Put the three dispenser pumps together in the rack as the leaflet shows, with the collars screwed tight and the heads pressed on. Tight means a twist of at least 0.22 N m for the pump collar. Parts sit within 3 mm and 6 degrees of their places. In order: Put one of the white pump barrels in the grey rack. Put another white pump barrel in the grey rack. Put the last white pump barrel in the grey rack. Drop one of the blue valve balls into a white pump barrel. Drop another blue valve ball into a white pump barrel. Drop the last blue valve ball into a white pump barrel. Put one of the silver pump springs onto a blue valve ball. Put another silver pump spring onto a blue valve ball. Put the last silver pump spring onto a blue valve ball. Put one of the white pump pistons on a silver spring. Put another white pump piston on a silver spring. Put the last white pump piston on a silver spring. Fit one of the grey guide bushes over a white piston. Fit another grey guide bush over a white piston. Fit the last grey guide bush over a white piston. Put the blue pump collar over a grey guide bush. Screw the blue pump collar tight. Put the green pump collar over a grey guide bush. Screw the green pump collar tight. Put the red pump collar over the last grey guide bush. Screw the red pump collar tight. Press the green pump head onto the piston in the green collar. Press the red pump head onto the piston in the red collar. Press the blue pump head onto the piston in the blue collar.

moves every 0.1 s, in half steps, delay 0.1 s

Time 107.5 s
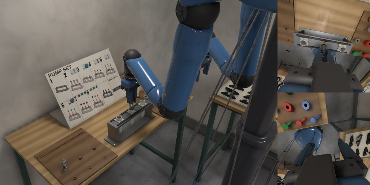C533 R585683572500600500566500575094e608639496 L490685512500600500567500575019e526639442

L500510500
L500510500
L500510500
L500510500
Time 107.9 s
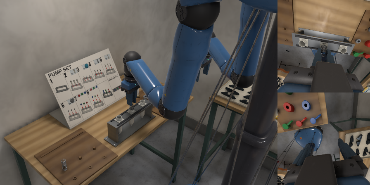C533 R585683572500600500566500575094e608639496 L490687512500600500567500575019e526639442

L500512500
L500512500
L500510500
L500510500
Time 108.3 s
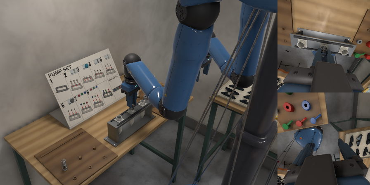C533 R585683572500600500566500575094e608639496 L489690512500600500567500575019e527639441

L502512499
L502510499
L500508500
L500508500
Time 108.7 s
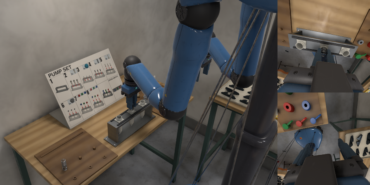C533 R585683572500600500566500575094e608639496 L490693512500600500567500575019e527639441

L500508500
L500506500
L500504500
L500504500
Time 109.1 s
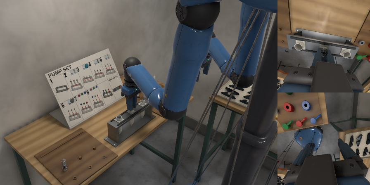C533 R585683572500600500566500575094e608639496 L490694512500600500567500575019e527639441

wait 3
L500498500500500500514
L500498500500500500511
hold
hold
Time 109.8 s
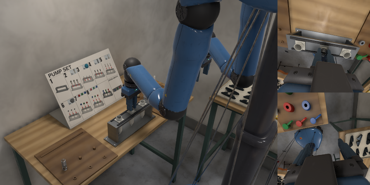C533 R585683572500600500566500575094e608639496 L490695512500600500567500575019e527639441

hold
hold
hold
hold
L496490495
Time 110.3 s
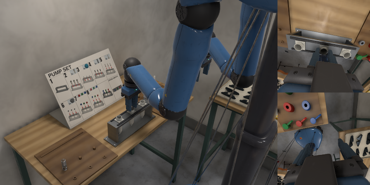C533 R585683572500600500566500575094e608639496 L490694512500600500567500575030e527639441

L489482488
L476484473
L461492460
L451498449
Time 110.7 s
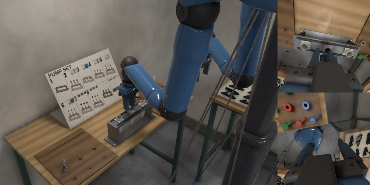C533 R585683572500600500566500575094e608639496 L484692506500600501567500575030e527639439

L441500444
L440500442
L440500442
L440500442
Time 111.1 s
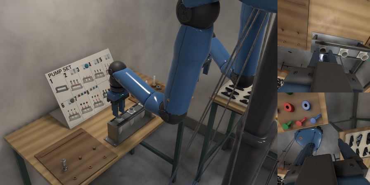C533 R585683572500600500566500575094e608639496 L471692494500600501567499575030e526639436

L440502442
L439502440
L439502440
L439506440
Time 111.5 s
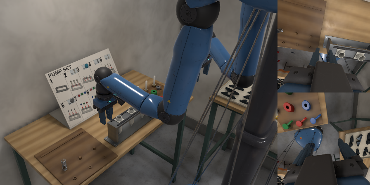C533 R585683572500600500566500575094e608639496 L458692481500600501567499575030e524639435

L440510442
L442512441
L442514441
L440512442
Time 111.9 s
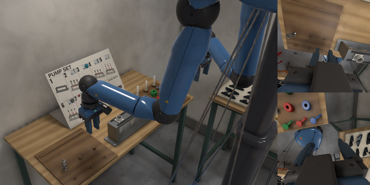C533 R585683572500600500566500575094e608639496 L445695468500600501567499575030e518638435

L439510443
L440508442
L442508441
L442508441
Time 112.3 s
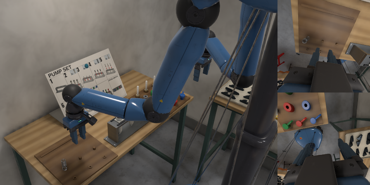C533 R585683572500600500566500575094e608639496 L432697455500600501567499575030e509636435

L441512444
L450522452
L463532463
L479542478
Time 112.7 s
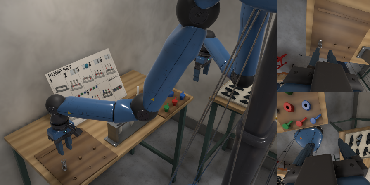C533 R585683572500600500566500575094e608639496 L421702444501600501567499575030e499633433

L491546491
L500542500
L501534502
L501526502
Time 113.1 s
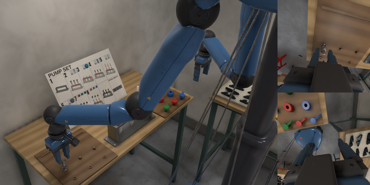C533 R585683572500600500566500575094e608639496 L420711443500600500567500575030e496632433

L500518500
L499510498
hold
hold
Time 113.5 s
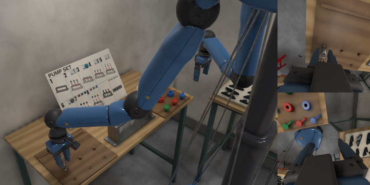C533 R585683572500600500566500575094e608639496 L420714443500600500567500575030e496632433

hold
L503498500500500500486
hold
L500500500
hold
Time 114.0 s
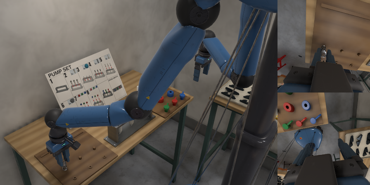C533 R585683572500600500566500575094e608639496 L420714443500600500567500575019e496632433

hold
hold
L500500500500500500496
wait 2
L500488500
L500476500
L502460499
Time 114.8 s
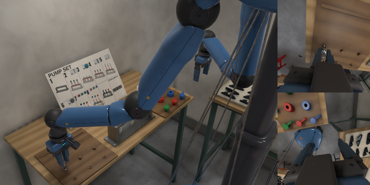C533 R585683572500600500566500575094e608639496 L420712443500600500567500575019e497632433

L502444499
L500428500
L502422503
L515428514
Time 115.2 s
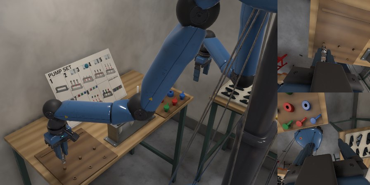C533 R585683572500600500566500575094e608639496 L420699443499600500567500575019e500633433

L528440529
L545460544
L557480555
L562488558
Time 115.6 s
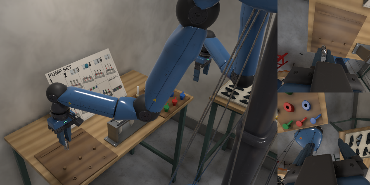C533 R585683572500600500566500575094e608639496 L427688450500600500567500575019e507636435

L561488560
L559488561
L558488559
L558488559
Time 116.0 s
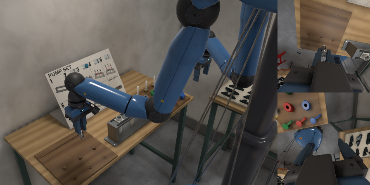C533 R585683572500600500566500575094e608639496 L441685463500600500567500575019e516638436

L556488560
L558486559
L560486558
L564490557
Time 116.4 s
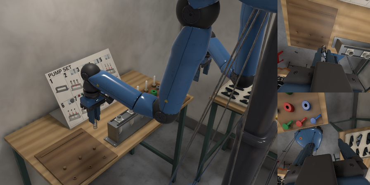C533 R585683572500600500566500575094e608639496 L454682477500600500567500575019e522639436

L561492557
L558496552
L550498545
L543498538
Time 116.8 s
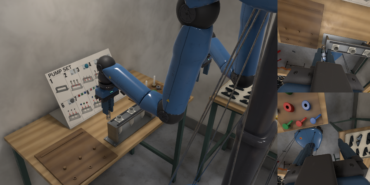C533 R585683572500600500566500575094e608639496 L467681488500600500567500575019e525639436

L538500534
L530508528
L521514519
L513516511
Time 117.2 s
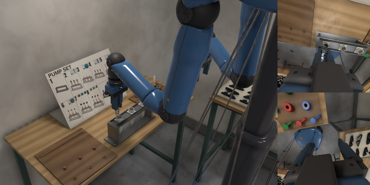C533 R585683572500600500566500575094e608639496 L474682495500600500567500575019e526639437

L504516505
L500510500
hold
hold
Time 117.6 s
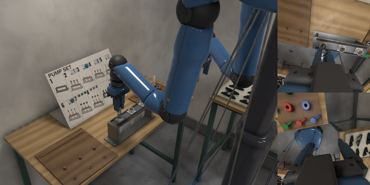C533 R585683572500600500566500575094e608639496 L475684496500600500567500575019e527639437

hold
L500500500
L499502498
L499506498
L499508498
L500508500
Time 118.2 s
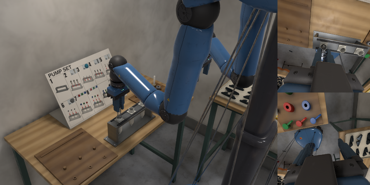C533 R585683572500600500566500575094e608639496 L475685496500600500567500575019e527639436

L500510500
L500510500
L500510500
L499510498
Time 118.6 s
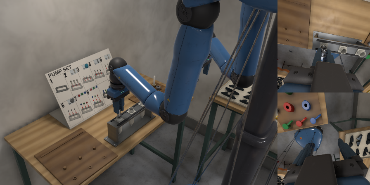C533 R585683572500600500566500575094e608639496 L475687496500600500567500575019e527639436

L500510497
L502510499
L501510502
L500510503
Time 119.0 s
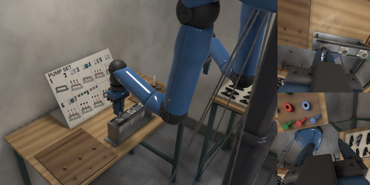C533 R585683572500600500566500575094e608639496 L475690496500600500567500575019e527639436

L498510501
L500510500
L502510499
L502508499
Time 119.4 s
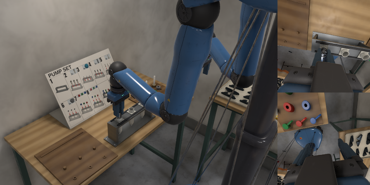C533 R585683572500600500566500575094e608639496 L475692496500600500567500575019e527639436

L500506500
L500506500
L500506500
L500504500
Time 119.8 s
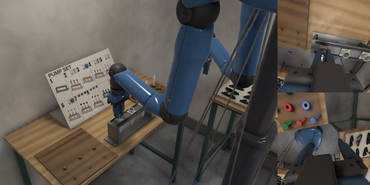C533 R585683572500600500566500575094e608639496 L475694496500600500567500575019e527639436

L500502500
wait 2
L500500500500500500515
L500500500500500500511
hold
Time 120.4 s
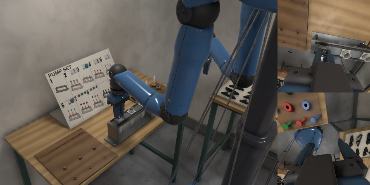C533 R585683572500600500566500575094e608639496 L475695496500600500567500575019e527639436

hold
hold
hold
hold
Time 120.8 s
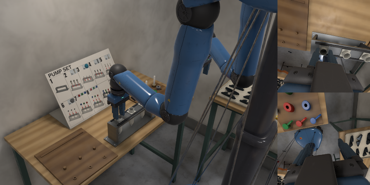C533 R585683572500600500566500575094e608639496 L475695496500600500567500575030e527639436

hold
R488500501500500500460 L500496500
R472500503500500500460 L500490500
R454500504500500500460 L500486500
R439502505 L502484499
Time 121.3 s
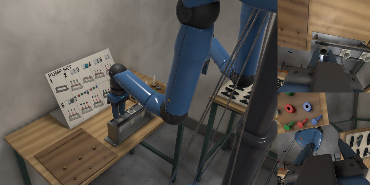C533 R581683572501600500566499575086e609639499 L475693496500600500567500575030e527639436

R426504507500500500460 L500482500
R415504510500500500462 L498480501
R408504510 L492480503
R408502510500500503500 L489482505
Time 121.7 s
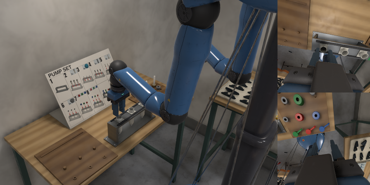C533 R563684574501600500566499575030e605640509 L475689496500600500567500575030e526639437

R410502509 L486486508
R411502508 L483490510
R411502508 L481492511
R414502508 L484494512
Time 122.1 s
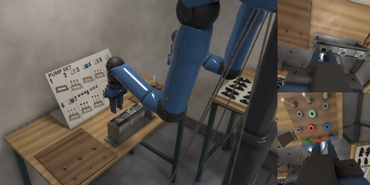C533 R544685575501600500566499575026e596639519 L471686498500600500567500575030e524639440

R415502510 L484496512
R414500511 L483496510
R411500510 L480494510
R409500507 L480494510
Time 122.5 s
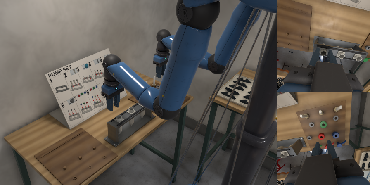C533 R524686578501600500566499575026e583636527 L467685501500600500567500575030e520638443

R407502508 L481496511
R411506508 L481496511
R422514505 L481494511
R438520503 L481494511
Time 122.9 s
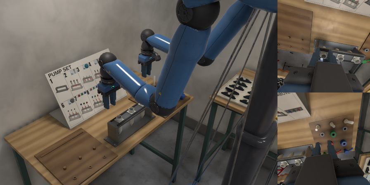C533 R504687579501600500566499575026e569629534 L463684503500600500567500575030e517637446

R464532502 L485494511
R487544499 L487496509
R499544498 L489496508
R502536499 L492496506
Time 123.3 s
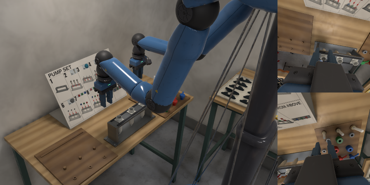C533 R498695579501600500566499575026e564626536 L459684505500600500567500575030e514636449

R503528500 L495498504
R503520500 L495498504
R500510500
hold
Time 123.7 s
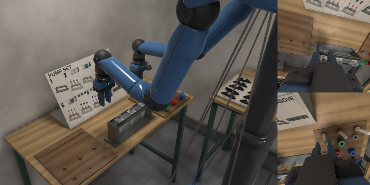C533 R498701579500600500566500575026e564626537 L458683506500600500567500575030e513635450

hold
hold
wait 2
R503498500
hold
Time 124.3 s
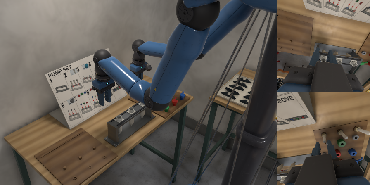C533 R498701579500600500566500575026e564626536 L458683506500600500567500575030e513635449

hold
R500500500
hold
L499500498
R500502500 L492500489
R500504500 L483500477
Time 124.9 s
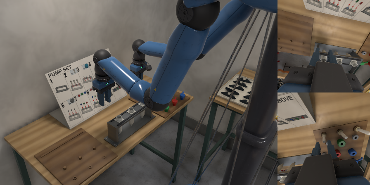C533 R498701579500600500566500575026e564626536 L457683505500600500567500575030e513635449

R498508501 L476500463
R498510501 L467500452
R501510502 L460498442
R501510502 L457498437
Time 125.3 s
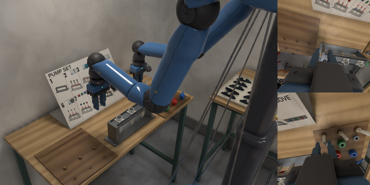C533 R498703580500600500566500575026e563625537 L450683496500600501567499575030e512636446

R500512500 L456500436
R502514499 L457502437
R500512500 L457502435
R501512502 L456502433
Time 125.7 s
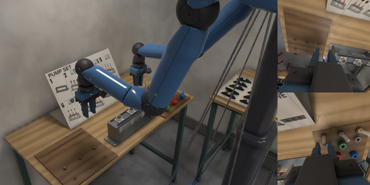C533 R498706580500600500566500575026e562625538 L441683481500600501567499575030e510636442

R500512500 L457500435
R500512500 L457496437
R500510500 L459496441
R500510500 L464498447
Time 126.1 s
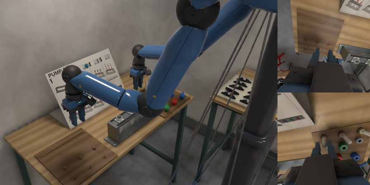C533 R498709580500600500566500575026e561624538 L431683467500600501567499575030e505635439

R500508500 L473500456
R500506500 L478498467
L482498476
R501502502 L488500484
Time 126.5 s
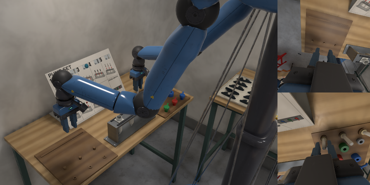C533 R498710580500600500566500575026e560623539 L426683459500600501567499575030e502634438

L496500491
hold
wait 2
R500498500500500500483
hold
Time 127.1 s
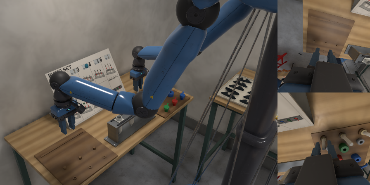C533 R498711580500600500566500575026e560623539 L425683458500600500567500575030e502634437

hold
hold
hold
R502500499500500500497
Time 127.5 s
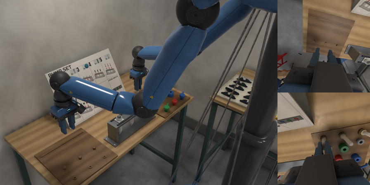C533 R498711580500600500566500575011e560623539 L425683458500600500567500575030e502634437

hold
R500500500500500500497
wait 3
R500488500
R499474498
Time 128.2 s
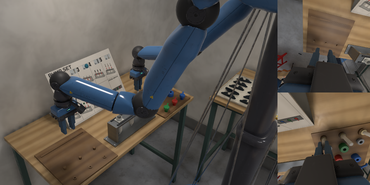C533 R498710580500600500566500575011e561623539 L425683458500600500567500575030e502634437

R499458498
R502446499
R501434502
R503426500
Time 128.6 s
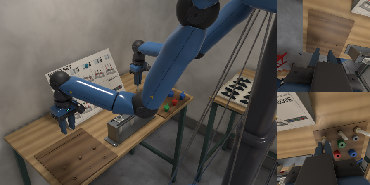C533 R498698580500600500566500575011e564626537 L425683458500600500567500575030e502634437

R499422496
R496428488
R489448461
R483470436
